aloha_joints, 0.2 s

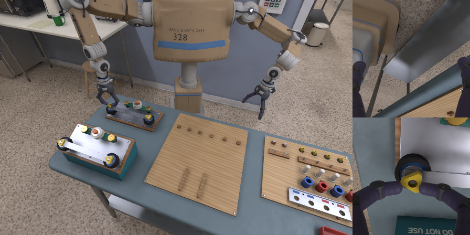R joints -48 132 -2 120 -26 -5 69, 290 -452 961, 8 -3 -100, 34 94 -1, 20, tips 0 -19 130, 0 17 130. L joints 29 65 -42 115 -76 -17 -35, 292 340 916, 9 -24 -97, 94 34 0, 126, tips 0 75 146, 0 -74 147. Torso joints 621. Base. Camera 1078 -120 1653, -70 3 -71, 4 100 0
[0.501, 1.132, -0.739, 2.003, -1.328, -0.288, -0.619, 1.00, 0.000, 0.075, 0.146, 0.000, -0.074, 0.147, -0.844, 2.302, -0.029, 2.094, -0.462, -0.083, 1.207, 0.16, 0.000, -0.019, 0.130, 0.000, 0.017, 0.130, 0.621, 0.000, 0.000, 0.000]

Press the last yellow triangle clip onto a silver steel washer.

[0.501, 1.132, -0.739, 2.003, -1.328, -0.288, -0.619, 1.00, 0.000, 0.075, 0.146, 0.000, -0.074, 0.147, -0.852, 2.302, -0.026, 2.091, -0.460, -0.086, 1.206, 0.04, 0.000, -0.017, 0.129, 0.000, 0.014, 0.129, 0.621, 0.000, 0.000, 0.000]
